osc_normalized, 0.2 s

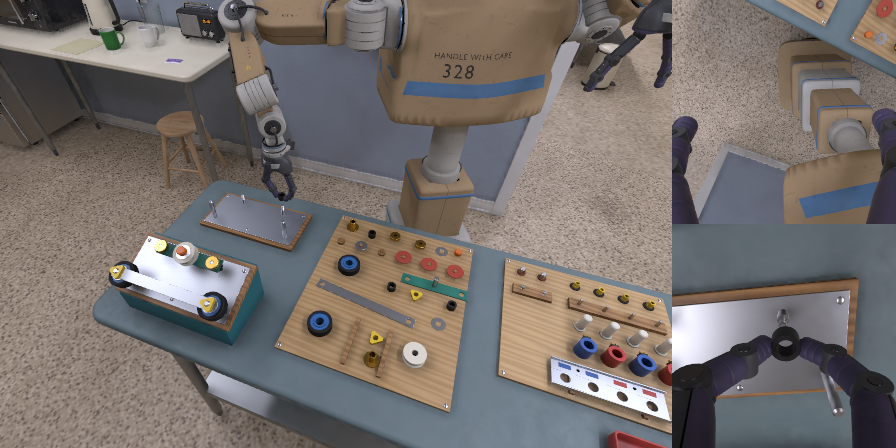R 112 -515 971, 0 0 -100, 57 82 0, 15, tips 0 -15 146, 0 17 146. L 282 200 1341, 0 0 -100, 0 -100 0, 126, tips 0 75 146, 0 -74 147. Base. Camera 915 -449 1653, -70 8 -71, 11 99 0

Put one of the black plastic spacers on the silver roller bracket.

[-0.004, -0.010, -0.069, 0.000, 0.000, 0.000, 0.99, 0.000, 0.000, 0.000, 0.000, 0.000, 0.000, 0.000, 0.000, 0.000, 0.000, 0.000, 0.000, -1.00, 0.000, 0.000, 0.000, 0.000, 0.000, 0.000, 0.000, 0.000, 0.000]
